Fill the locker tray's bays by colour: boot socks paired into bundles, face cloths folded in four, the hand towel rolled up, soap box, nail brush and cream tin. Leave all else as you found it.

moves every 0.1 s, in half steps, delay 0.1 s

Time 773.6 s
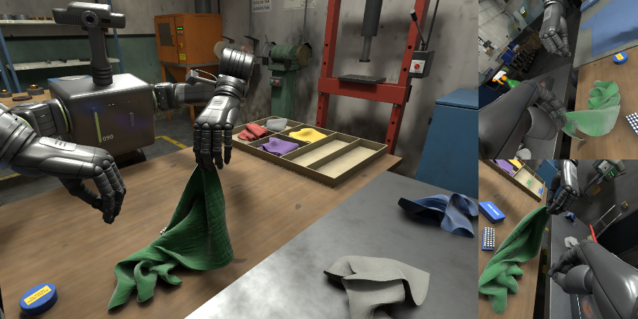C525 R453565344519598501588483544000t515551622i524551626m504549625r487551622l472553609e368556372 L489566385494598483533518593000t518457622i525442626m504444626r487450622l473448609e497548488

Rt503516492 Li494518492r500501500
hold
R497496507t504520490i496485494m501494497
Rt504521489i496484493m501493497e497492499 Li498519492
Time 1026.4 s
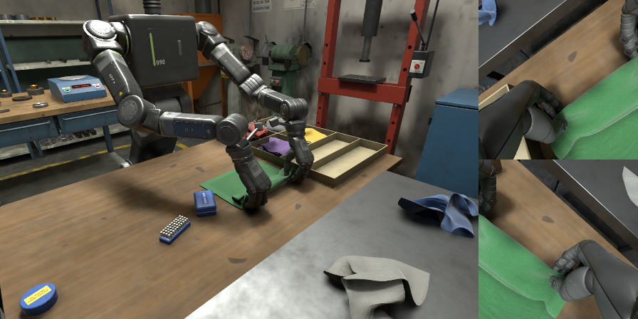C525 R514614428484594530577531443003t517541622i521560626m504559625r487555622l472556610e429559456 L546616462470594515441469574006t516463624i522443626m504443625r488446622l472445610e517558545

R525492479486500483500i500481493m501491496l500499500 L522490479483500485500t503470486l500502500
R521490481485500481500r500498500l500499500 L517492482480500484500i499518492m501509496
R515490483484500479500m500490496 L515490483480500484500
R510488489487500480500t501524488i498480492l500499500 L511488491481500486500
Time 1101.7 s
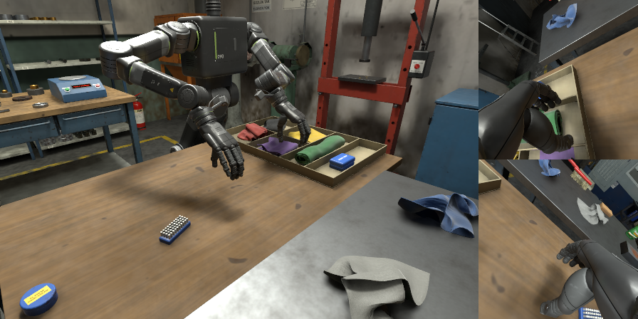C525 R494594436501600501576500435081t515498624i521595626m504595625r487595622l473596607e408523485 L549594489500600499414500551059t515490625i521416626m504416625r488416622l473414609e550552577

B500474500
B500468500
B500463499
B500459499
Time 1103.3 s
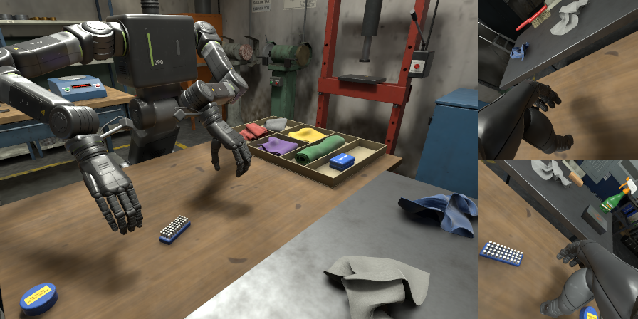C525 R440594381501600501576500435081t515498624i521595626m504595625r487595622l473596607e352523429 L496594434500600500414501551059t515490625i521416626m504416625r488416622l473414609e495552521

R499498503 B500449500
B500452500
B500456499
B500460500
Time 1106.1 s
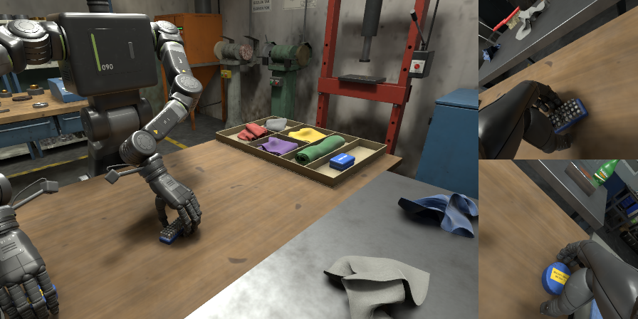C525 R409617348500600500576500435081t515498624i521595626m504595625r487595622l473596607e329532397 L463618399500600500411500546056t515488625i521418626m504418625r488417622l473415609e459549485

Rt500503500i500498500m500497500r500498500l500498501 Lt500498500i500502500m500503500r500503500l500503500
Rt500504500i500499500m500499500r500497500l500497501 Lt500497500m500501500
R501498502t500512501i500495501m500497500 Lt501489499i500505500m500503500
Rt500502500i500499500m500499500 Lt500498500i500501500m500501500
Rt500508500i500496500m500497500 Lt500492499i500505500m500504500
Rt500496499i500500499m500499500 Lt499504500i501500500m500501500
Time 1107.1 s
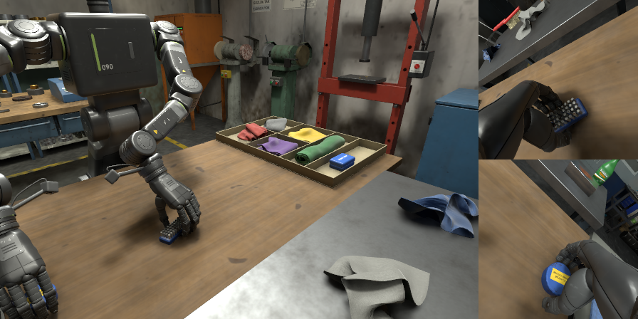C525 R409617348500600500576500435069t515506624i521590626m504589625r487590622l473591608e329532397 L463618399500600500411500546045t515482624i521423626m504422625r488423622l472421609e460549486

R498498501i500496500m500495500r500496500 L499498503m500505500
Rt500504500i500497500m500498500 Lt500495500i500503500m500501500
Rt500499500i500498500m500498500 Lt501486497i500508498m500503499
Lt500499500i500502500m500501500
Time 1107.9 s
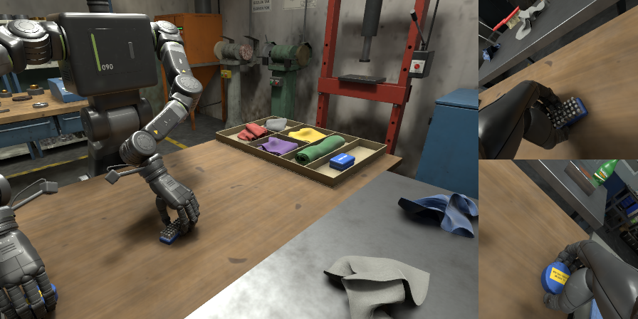C525 R409617347500600500576500435055t515512624i521582626m504583625r487583622l473584609e329532397 L463618399500600500411500546031t515475624i521430625m505429625r488430622l472428609e460549486

Rt500509499i500494499m500496499r500495500l500495500 Lt501478494i499513497m500506499r500504499l500503500
Rt501519497i500489499m500494499 L499498503t502473491i499516496m500507499r500505499
Rt502529494i499485498m500491499 Lt502472490i499517495m500507498
Rt502526494m500492499 L499500503t502471490i500518495m500508498l500502500
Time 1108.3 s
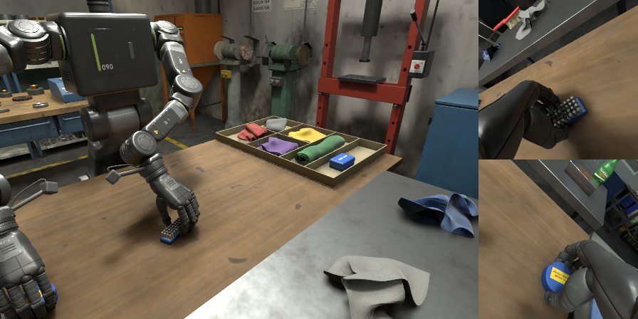C525 R409617347500600500576500435050t515516624i521580625m504581625r487577622l473579609e329532397 L463618399500600500411500546029t516474624i521430625m504430625r488431622l472433609e460549486

Ri499484498m500490499r500498500l500498500 Lt501472490
R501498502t501521496i500485498 Lt501474491i500517495
Rt501518496i500487498m501491498l500498500
Rt500516497i500488499 Lt500476492i499515496m500506498
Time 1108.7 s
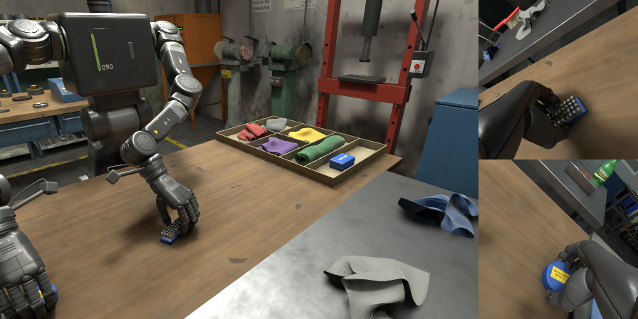C525 R409617347500600500576500435048t516518624i521581625m503581626r487575622l473577609e329532397 L463618399501600500411501546028t516474624i521431625m504431625r487431622l473435609e459549486

Rt500514498i499490499m501493499 Lt500477493
Rt500513498i499491499m500494499 Lt500478493i499514496
Rt500513498
R501494504 L499498503
R501484504t501514498 L501486504t500477492i500515496
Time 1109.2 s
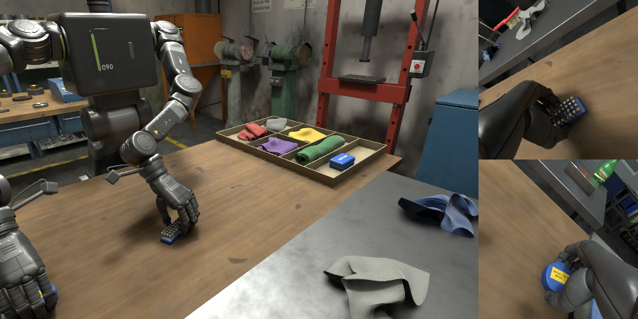C525 R409617347500600500576500435049t515516624i521580625m504581625r487575622l473576609e329532397 L463618399501600500411501546029t516474624i520431625m504431625r487431622l473435609e459549486

R502472503t501517497i500490499m501493499 L502474506t500476492
R502466503t501519497i500489499 L504466507
R506464506t501521496i500488498m501492498 L504466507t500474491i500516496m500507498
R507466507t501522496i499487499 L507466507t500472490i500517495
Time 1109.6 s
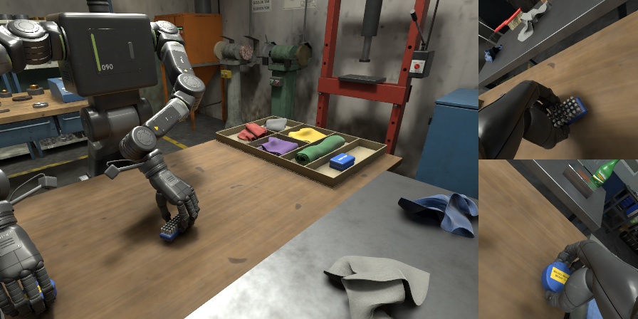C525 R409613347500600500576500435049t515516624i521580625m504581625r487575622l473576609e328531397 L463615399500600500411500546029t516474624i521431625m504431625r487431622l473435609e462549486

R515470512 L513466508
R526472519500502500500 L525470512500502500500
R542470525 L534472519498506501500e545488518
R552472528 L542472525500508500500e556476521
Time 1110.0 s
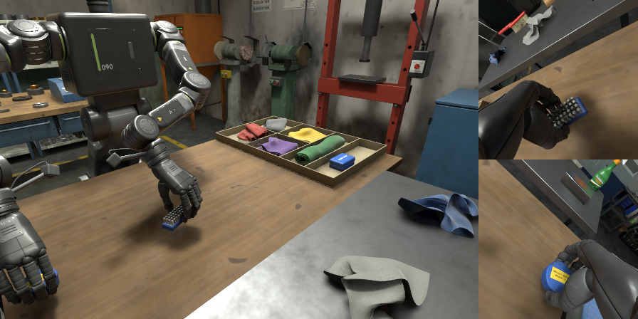C525 R411608349500600500576500435049t515517624i521580626m504581625r487575622l473576609e328529397 L465609400500600500411501546029t515474624i521431625m504431625r487431622l473435609e467547488

R557472529500502500500 L548472526500508500500t500473491r501505498e557472522
R556472531t502520496i499487498 L549474528500508500500e549484528
R554472532 L549476528500508500500e543496534
R555474533500502500500 L549476528500506500500t500474492i499516496r500504499
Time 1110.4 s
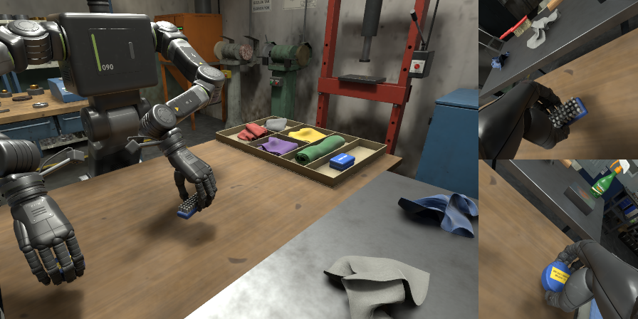C525 R424602355500600500575500434049t515517624i521580626m504581625r487575622l473576609e333530395 L476603405501600499414501552029t515474624i521431625m504431625r488431622l473435609e479543494

R557476532 L549476528500506500500
R558476531 L551476527500508500500
R561478532498502501500 L554478524501508502500t500475492i500515496
R565482534e554504496 L557484525501508502500
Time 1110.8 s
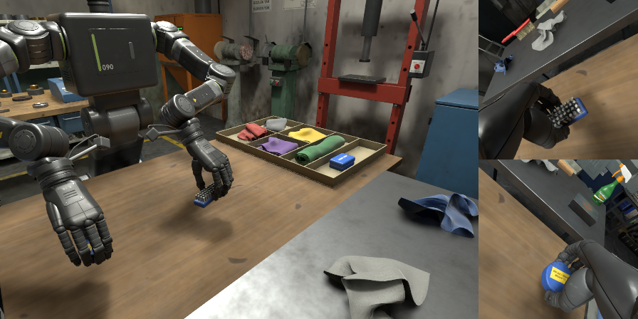C525 R435598361500600501574500433049t515517624i521580626m504581625r487575622l473576609e341532394 L486599411501600499417501556029t515474624i521431626m504431625r488431622l473435609e488542501

R567486533499502498500e557504496 L557490525500508500500t500477492i500514496m501506498r500503499
R566492531499502498500 L560494523499506498500t500477493
R567496533500504500500 L559496521498506501500
R567496530 L559496521498508501500t501476492i499514496
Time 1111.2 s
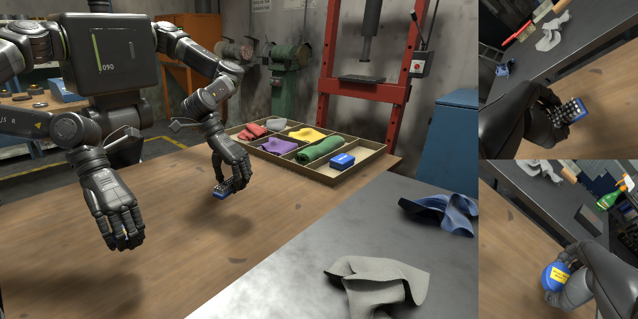C525 R448595367501600500573500432049t515517624i521580626m504581625r487575622l473576609e353533393 L497597415500600500420500560029t515474624i521431626m504431625r487431622l473435609e494540508

R567498530499502498500 L559498521499508498500e522488526
R567496530499502498500 L561498520499506498500e520486523
R566494531 L561498520500506500500
R566494531498502501500 L559498521500506500500t501475492i500515496
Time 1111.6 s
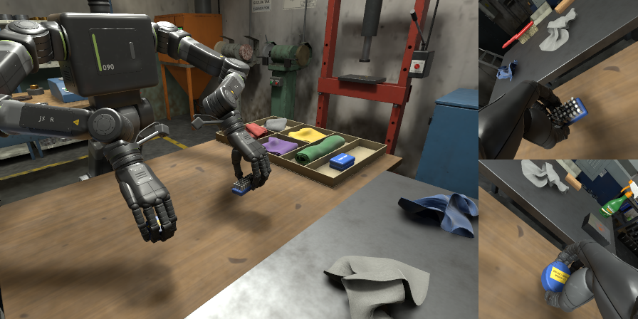C525 R462595373501600500572499431049t515517624i521580626m504581625r487575622l473576609e366536395 L509597418501600499423501564029t515474624i521431626m505431625r487431622l473435609e499538514

R568496532 L556496521500508500500
R570496531499502498500 L555496519499508498500
R568498532499504498500e572498527 L558496520497506499500
R567498533 L560496518498506501500
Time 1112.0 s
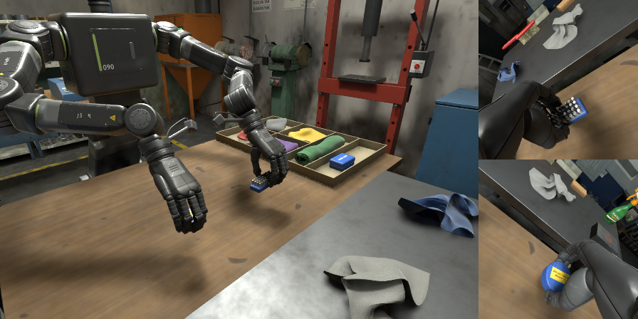C525 R478595379501600500571499430049t515517624i521580626m504581625r487575622l473576609e381537400 L523597423501600499427501569029t515474624i521431626m505431625r487431622l473435609e502537519

R568496532 L561496520500506500500
R568496532499502498500 L561498520499508498500
R562496529 L555498519499508498500
R536496519 L533496514
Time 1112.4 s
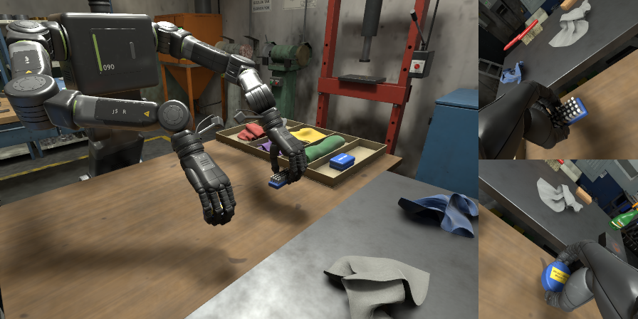C525 R491595385501600500570499428049t515517624i521580626m504581625r487575622l473576609e396537407 L535597426500600499430501572029t515474624i521431626m505431625r487431622l473435609e503536522

hold
R494496499500502500500 L497496502
R494498499
L497498499
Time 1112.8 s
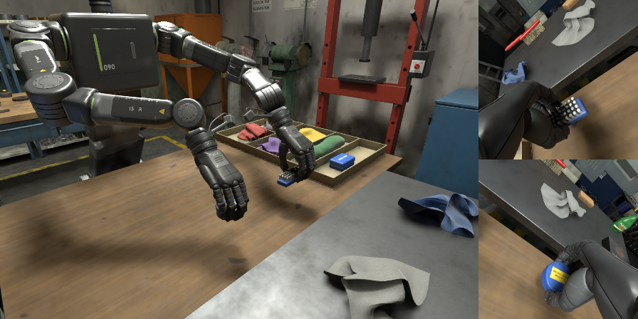C525 R498595388501600499569499428049t515517624i521580626m504581625r487575622l473576609e401536410 L541597428500600498432502574029t515474624i521431626m505431625r487431622l473435609e504535523

hold
hold
hold
hold
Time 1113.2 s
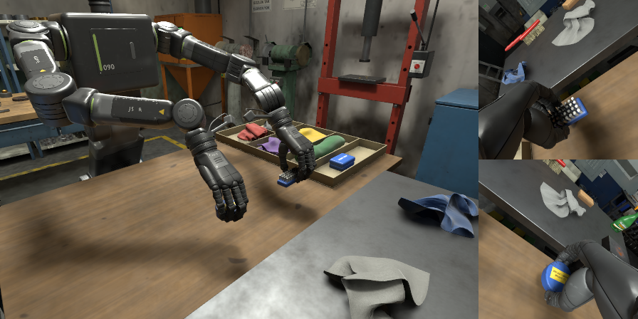C525 R498595388501600500569499427049t515517624i521580626m504581625r487575622l473576609e401537410 L541597428501600498432502573029t515474624i521431626m505431625r487431622l473435609e504535522

R496496501 L496496501
hold
hold
R497498499
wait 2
B500501500
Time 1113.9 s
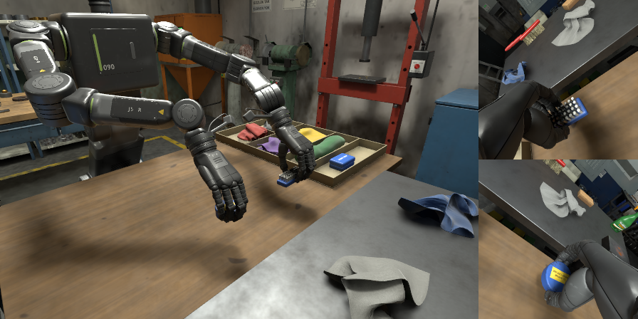C525 R497595388501600500569499427049t515517624i521580626m504581625r487575622l473576609e401537410 L541597428501600498432502573029t515474624i521431626m505431625r487431622l473435609e504535522

B500506500
B500514500
R501496504 B500522500
B500529500
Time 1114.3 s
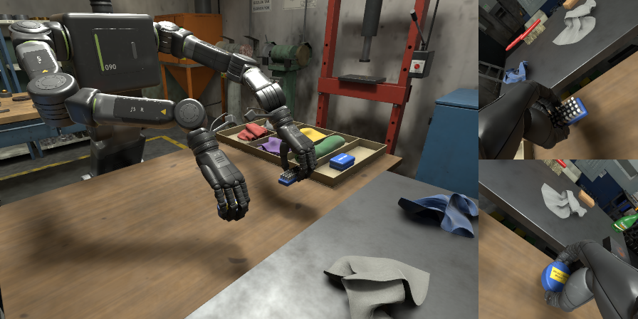C525 R499595390501600500569499427049t515517624i521580626m504581625r487575622l473576609e403537412 L543596430501600499432502574029t515474624i521431626m505431625r487431622l473435609e506535524

B500537501
B500543501
B500548501
B500553500
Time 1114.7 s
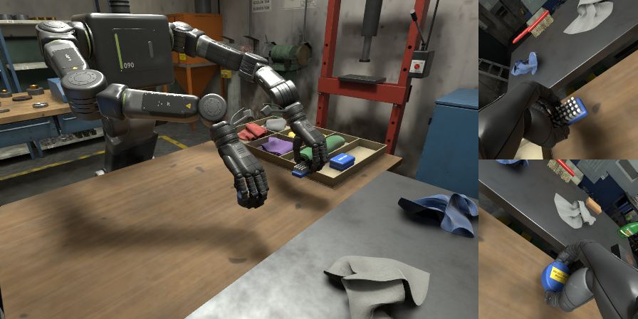C525 R512595402501600500569499428049t515517624i521580626m504581625r487575622l473576609e413537423 L555597442501600499432502573029t515474624i521431626m505431625r487431622l473435609e516535535

B500557500
B500560500
B500563501
B500565501
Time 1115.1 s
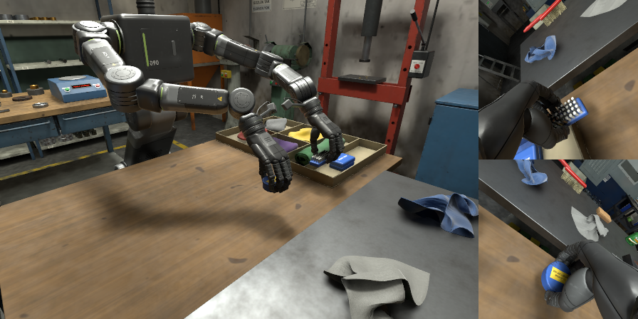C525 R529595420501600500569499428049t515517624i521580626m504581625r487575622l473576609e430537440 L572597460501600499432502573029t515474624i521431626m505431625r487431622l473435609e533535552

B500566501
B500566501
B500564501
B500563500
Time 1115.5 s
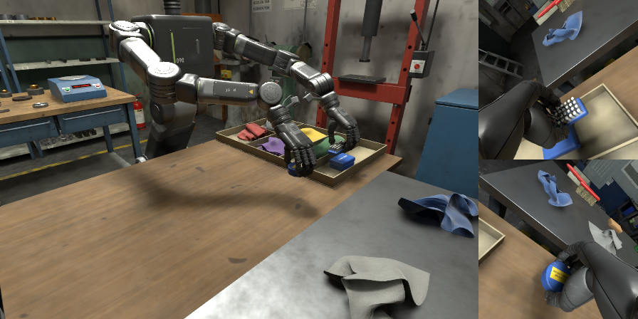C525 R547595438501600499569499428049t515517624i521580626m504581625r487575622l473576609e450537460 L590597478501600498432502573029t515474624i521431626m505431625r487431622l473435609e552535572

B500559500
B500556501
B500551501
B500546500
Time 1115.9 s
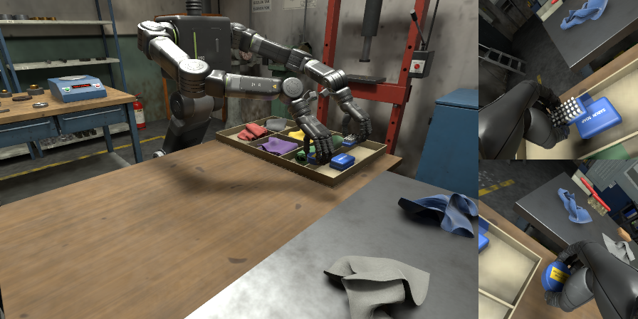C525 R567595459501600499569499428049t515517624i521580626m504581625r487575622l473576609e468537478 L610597499501600498432502573029t515474624i521431626m505431625r487431622l473435609e570535591

B500540500
B500534500
B500527501
B500519500
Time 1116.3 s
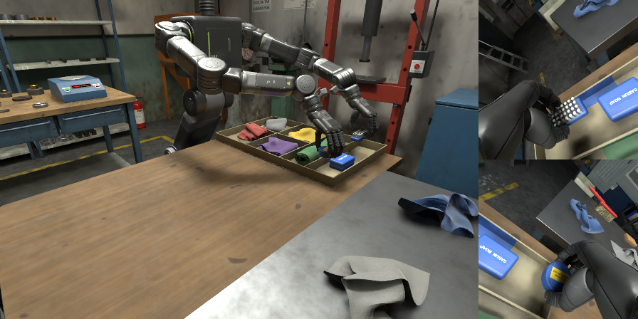C525 R578595471501600499569499428049t515517624i521580626m504581625r487575622l473576609e480537491 L621597511501600498432502573029t515474624i521431626m505431625r487431622l473435609e582535604

B500511500
hold
hold
hold
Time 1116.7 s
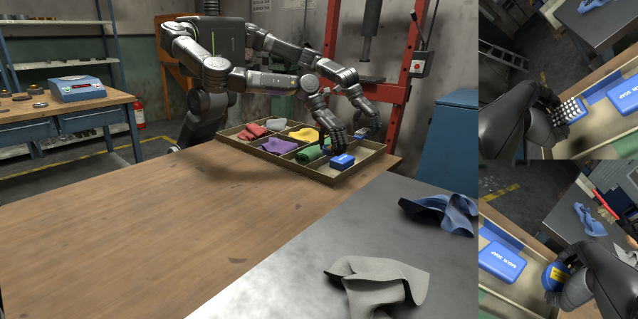C525 R581595473501600500569499428049t515517624i521580626m504581625r487575622l473576609e484537495 L624597514501600498432502573029t515474624i521431626m505431625r487431622l473435609e586535608

hold
hold
R501502504 L496516501
R499510506 L492536498
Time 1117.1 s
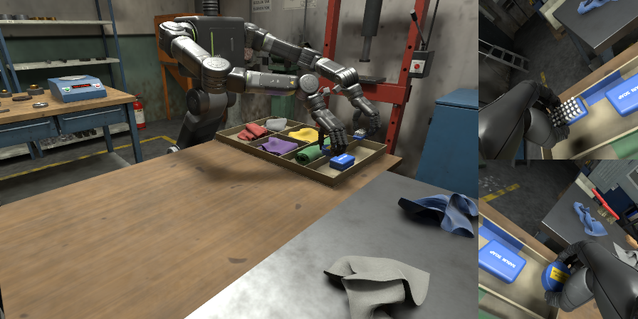C525 R581595473501600500569499428049t515517624i521580626m504581625r487575622l473576609e484537495 L624597514501600498432502573029t515474624i521431626m505431625r487431622l473435609e586535608

R498516504 L488546496502502499500
R498514504 L491542497502502499500
R501514504 L492540498t502475492i499515496r501503499
R501514504 L496536501500500500500
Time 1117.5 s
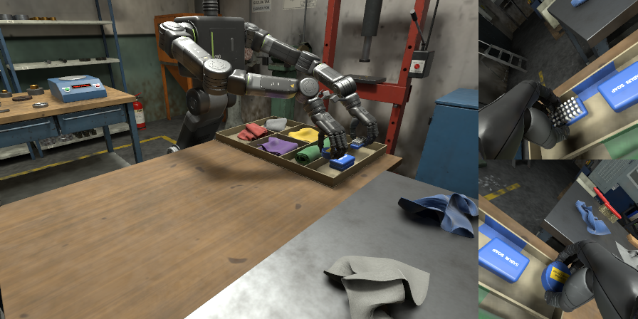C525 R581598474501600500569499428049t515517624i521580626m504581625r487575622l473576609e484538496 L623605513501600499432501574029t515474624i521431626m505431625r487431622l473435609e584539605

R499512506 L497530499
R498512504 L497526499
R499512506 L497524499
R499510506 L497524499
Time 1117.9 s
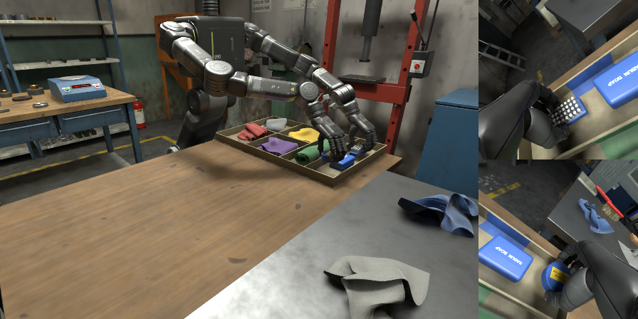C525 R582602475501600500569499428049t515517624i521580626m504581625r487575622l473576609e485539497 L622613513500600499432501574029t515474624i520431626m505431625r488431621l473435609e581543603

R498504504 L498518501
R497500502501502502500 L497514502
hold
hold
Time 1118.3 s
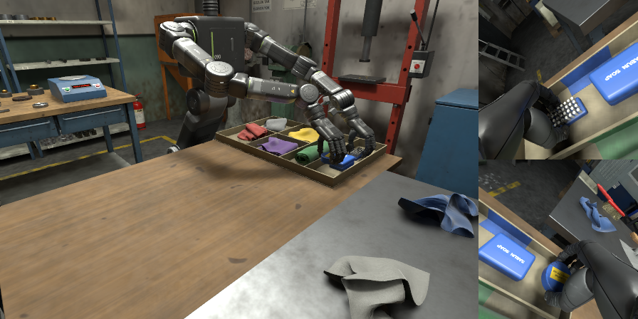C525 R582603475500600500569500427049t515517624i521580626m504581625r487575622l473576609e486540498 L622617513501600499432501574029t515474624i520431626m505431625r488431621l473435609e579545602

hold
R497504499 Lt501481494i500512497m500505498r500502500
R498510501 L498500501t500493498i500504499m500502499r500501500
R498512501 Lt500501500i500499500m500499500r500499500l500499500
R499510503
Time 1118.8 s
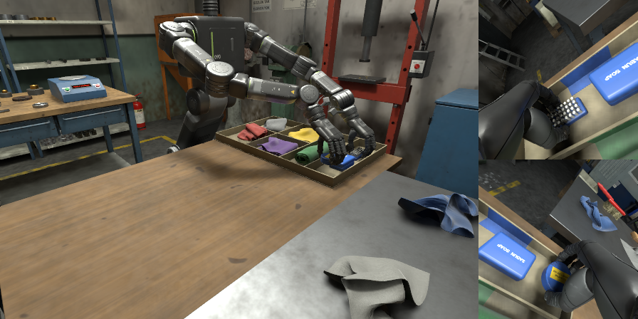C525 R582605475500600500569500427049t515517624i521580626m504581625r487575622l473576609e486541499 L622617513501600499432501574029t515475624i521431626m504431625r488431622l473435609e579545601

R499512503 Lt500501500i500499500m500499500r500498500l500498500
R499512503 Li500499500m500499500
R498512501 L498488501t500503500i500495500m500496500r500496500l500495500
R497512499 L497478502t500504500l500494500
